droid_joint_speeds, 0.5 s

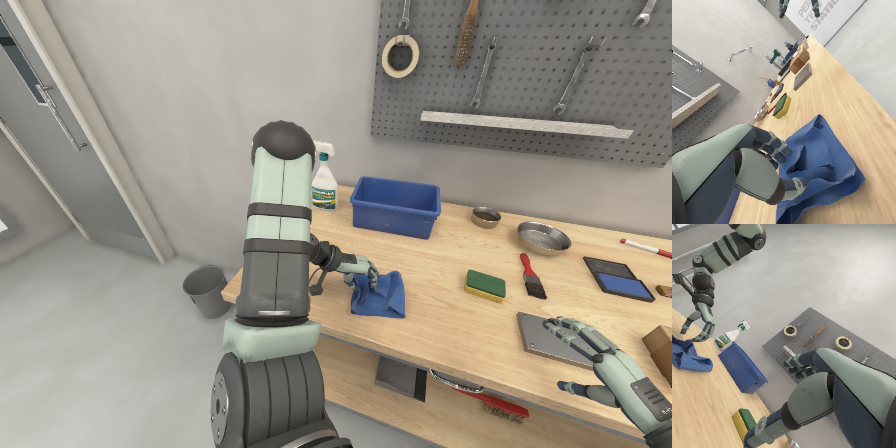R joints 99 28 61 97 -23 -12 -86, 503 108 164, 14 75 -64, 11 63 77, 81, tips 13 -10 103, 18 89 104, 3 90 105, -11 90 102. L joints 152 41 -68 121 -66 -5 -81, 347 446 51, 27 -7 -96, -91 30 -28, 31, tips 12 -18 105, 18 -61 106, 3 -61 105, -11 -62 103. Torso joints 736. Camera 92 80 584, 35 72 -60, 90 -43 0

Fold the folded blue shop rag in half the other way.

[0.00, 0.00, 0.00, 0.00, 0.00, 0.01, 0.00, 0.00, 0.000, 0.000, 0.000, 0.000, 0.000, 0.000, 0.000, 0.000, 0.000, 0.000, 0.000, 0.000, -0.01, -0.54, 0.05, -0.11, 0.24, -0.22, 0.57, 0.51, 0.000, 0.000, 0.000, 0.000, 0.000, 0.000, 0.000, 0.000, 0.000, 0.000, 0.000, 0.000, 0.000]
